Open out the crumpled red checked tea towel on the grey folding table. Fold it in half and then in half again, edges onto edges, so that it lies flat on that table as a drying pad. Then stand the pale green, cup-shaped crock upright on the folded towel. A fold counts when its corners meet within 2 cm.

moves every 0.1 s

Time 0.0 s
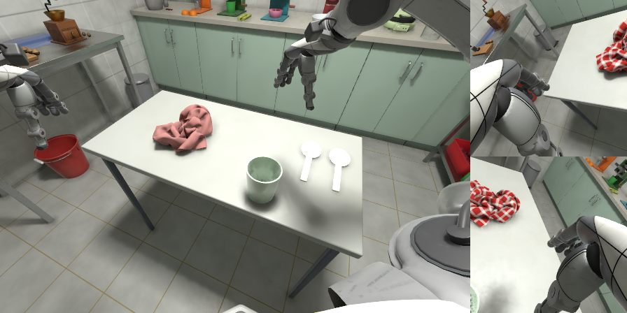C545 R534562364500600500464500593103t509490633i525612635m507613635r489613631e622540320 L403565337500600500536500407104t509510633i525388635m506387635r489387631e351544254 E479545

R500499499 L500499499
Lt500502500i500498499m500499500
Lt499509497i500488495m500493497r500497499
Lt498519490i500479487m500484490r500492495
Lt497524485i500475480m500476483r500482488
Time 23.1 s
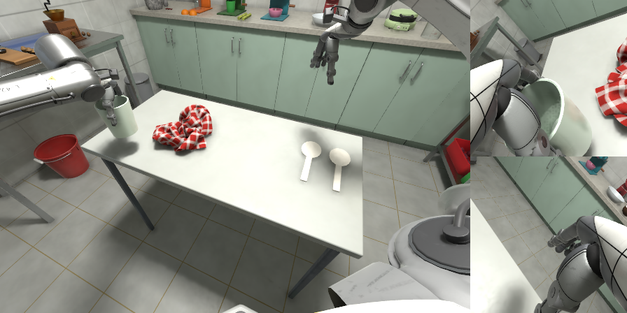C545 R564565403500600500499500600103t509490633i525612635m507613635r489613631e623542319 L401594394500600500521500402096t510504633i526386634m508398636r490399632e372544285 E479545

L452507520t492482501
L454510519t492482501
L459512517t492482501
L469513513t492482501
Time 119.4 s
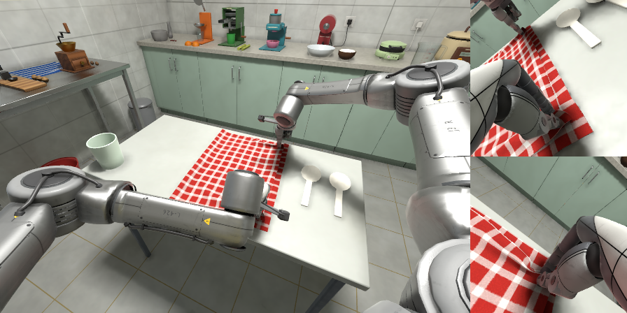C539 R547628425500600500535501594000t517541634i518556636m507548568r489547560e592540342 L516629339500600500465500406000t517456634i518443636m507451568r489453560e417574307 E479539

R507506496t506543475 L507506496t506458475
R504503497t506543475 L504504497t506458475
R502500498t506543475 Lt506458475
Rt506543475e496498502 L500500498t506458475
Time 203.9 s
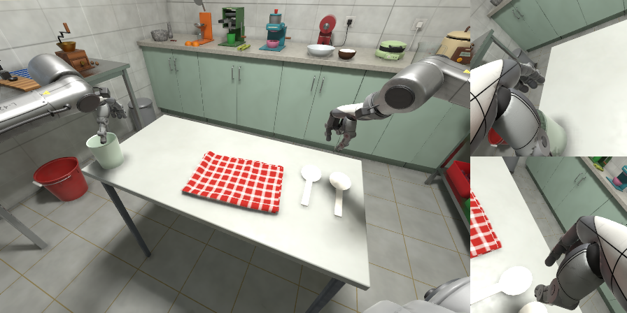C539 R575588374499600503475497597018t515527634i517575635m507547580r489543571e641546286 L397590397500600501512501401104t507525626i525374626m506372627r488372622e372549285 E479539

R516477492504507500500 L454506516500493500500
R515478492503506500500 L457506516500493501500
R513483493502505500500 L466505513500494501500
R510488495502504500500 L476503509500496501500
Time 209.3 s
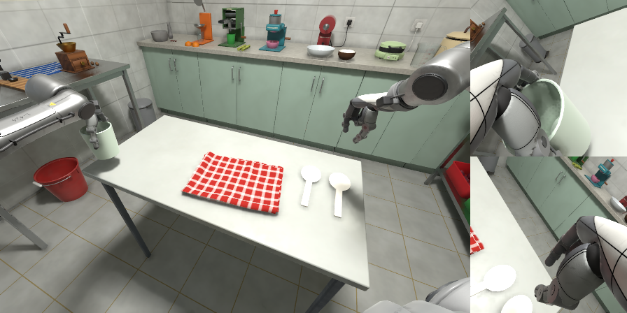C539 R582580371499600508484492598018t515527634i517575635m507547580r489543571e644555281 L378603405500600500523500403098t509507633i526388635m506398636r488398631e378556290 E479539

Lt497476503
Lt497476503
Lt497476503
Lt496476503
Lt496476503
Lt496476503
L500497498t496476503
Lt496476503
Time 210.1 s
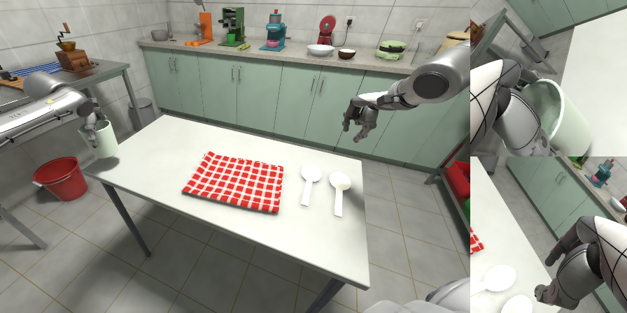C539 R582579371499600508484492598018t515527634i517575635m507547580r489543571e644554281 L378601404500600500522500403098t509508633i526389635m506398636r488398631e378555290 E479539

Lt496476503
L500498498t496476503m501514499
Lt495476503
L504498497500501500500t495476503
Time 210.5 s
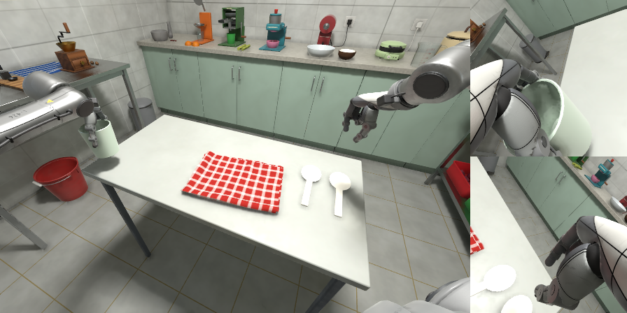C539 R582579371499600508484492598018t515527634i517575635m507547580r489543571e644554281 L379601404500600500522500403099t509508633i526389635m507398636r488398631e378555290 E479539

L511497496500502500500t495476503m500514499
L521496494500503500500t495476503
L531495492500504500500t495476503
L540494490500505500500t495476503
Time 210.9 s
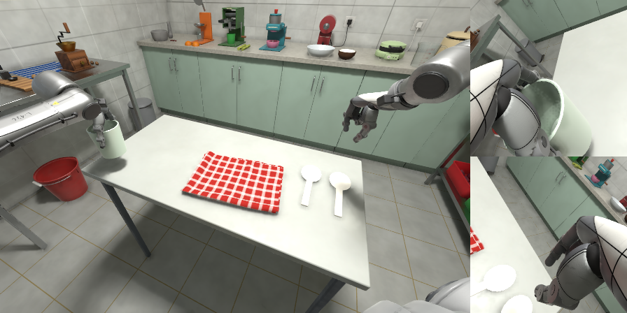C539 R582579371499600508484492598018t515527634i517575635m507547580r489543571e644554281 L389600402500600500518501402099t509508633i526389635m507398636r488398631e377555289 E479539

L545493490501506500500t495476503
L547493489501507500500t495476503
L547494489500507500500t495476503e505497505
L547494489500507499500t495476503e506495506
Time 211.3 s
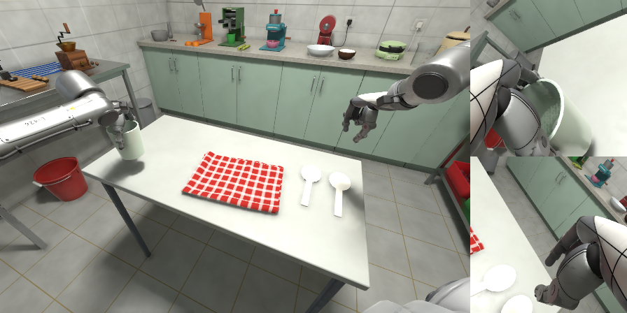C539 R582580371499600508484492598018t515527634i517575635m507547580r489543571e644555281 L408599398499600502508502400099t509508633i526389635m507398636r488398631e376555289 E479539

L547495489500507499500t495476503
L547497489500507499500t495476503
L547497490500508500500t495477503
L548498490501508500500t494477503
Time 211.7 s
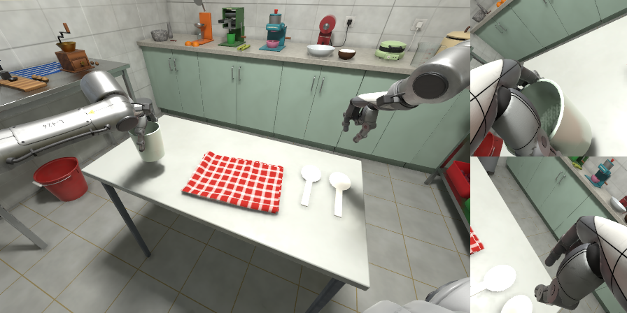C539 R582580371499600508484492598018t515527634i517575635m507547580r489543571e644554281 L428598394499600502497502400099t509508632i526389635m507398636r488398631e379555291 E479539

L548498489501508499500t494477503
L547499489500508499500t494476503
L547499489500508500500t494476503e517500512
L547499489500508500500t494476503e517498511
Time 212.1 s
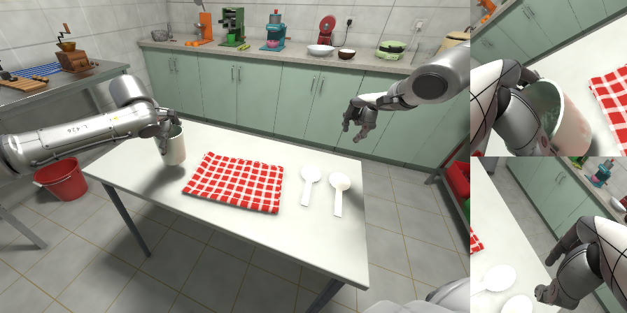C539 R582580371499600508484492598018t515527634i517575635m507547580r489543571e644555281 L449599390500600503486503401099t509509632i526389635m507398636r488398631e385556295 E479539

L547498489501508499500t494476503e518501512
L546499489500508499500t494477503e520501513
L547498489500508500500t494477503
L547499489501508500500t494477503
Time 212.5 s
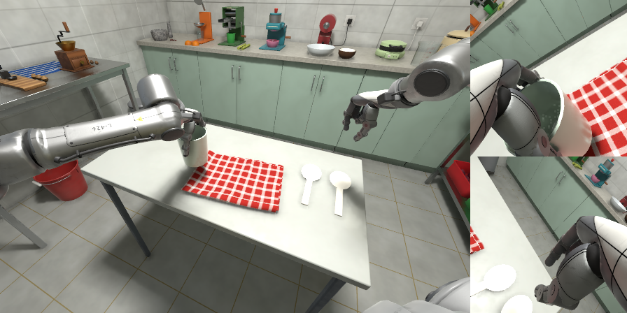C539 R582578371499600508484492598018t515527634i517575635m507547580r489543571e643554281 L469597386500600503475503403099t509509632i526389635m507398636r488398631e393554300 E479539

L547499489501508499500t494477502
L545500489501507499500t494477502
L542501490500506500500t494477502
L538503491500505500500t493479502m500515499
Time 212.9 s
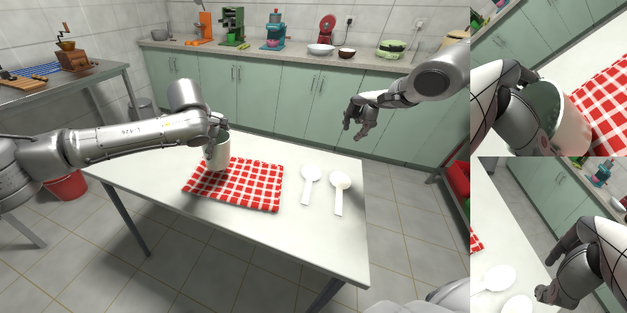C539 R581578371499600508484492598018t515527634i517575635m507547580r489543571e643554281 L487599382501600504465504406096t509506633i526388635m507398636r488398631e402556305 E479539

L535505492t493480502e523503508
L530508493t493480502e522505507
L526510494t493480502e521508506
L519513494t493480502e516510504
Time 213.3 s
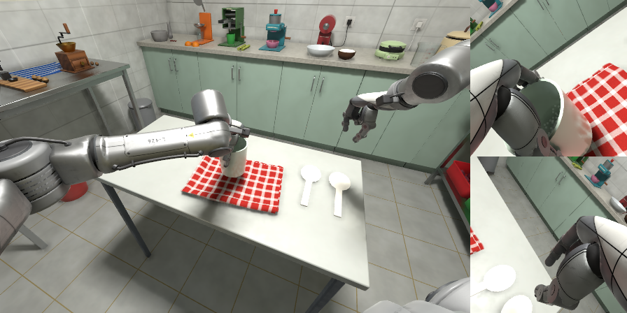C539 R581580371499600508484492598018t515527634i517575635m507547580r489543571e643554281 L500604380501600504464504407097t509506633i526388635m507398636r488398631e411559308 E479539

L512513496t493480502e509510501
L506512497t493480502e507510501
L502509498t493480502e504508500
L500505498t493480502e502504500
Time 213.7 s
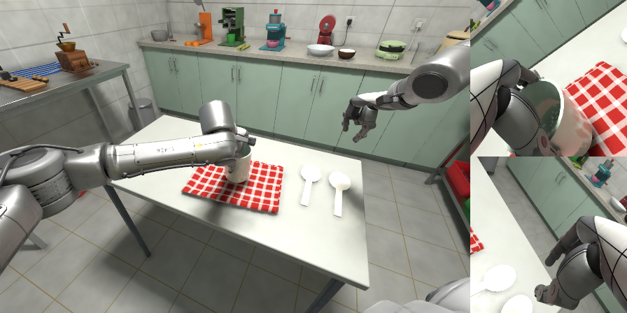C539 R581580371499600508484492598018t515527634i517575635m507547580r489543571e643554281 L502610379502600504464504407097t509506633i526388635m507398636r488398631e414563308 E479539

L499501499t493480502e501500500
Lt493480502
Lt493480502
Lt493480502
Lt493480502
Lt493480502
L499497499t493480502
Lt493480502
